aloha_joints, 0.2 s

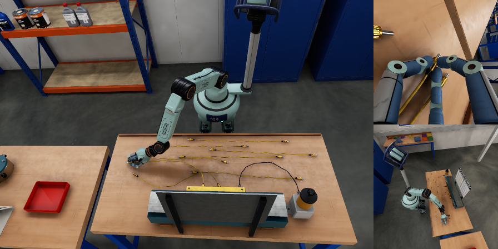R joints 34 50 89 81 -39 20, 456 -524 22, 8 -84 -54, -84 -34 42, 9, tips 0 -13 146, 10 5 144, -11 8 146. Torso joints 280. Base. Camera 1204 -18 1310, -62 -11 -78, -6 99 -10
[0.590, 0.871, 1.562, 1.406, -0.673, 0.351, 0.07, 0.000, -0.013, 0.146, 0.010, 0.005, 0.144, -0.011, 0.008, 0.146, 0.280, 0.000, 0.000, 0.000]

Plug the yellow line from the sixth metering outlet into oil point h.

[0.597, 0.854, 1.577, 1.400, -0.663, 0.339, 0.00, 0.000, -0.011, 0.145, 0.009, 0.005, 0.144, -0.008, 0.004, 0.144, 0.280, 0.000, 0.000, 0.000]
